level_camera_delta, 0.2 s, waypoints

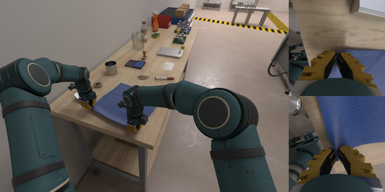R -40 569 442, 0 100 0, 50 0 87, 6. L -295 570 596, 0 100 0, 50 0 87, 1. Camera 1507, 0 64 76, 100 0 0

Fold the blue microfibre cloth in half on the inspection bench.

R501495500500500500501 L500495500500500500501
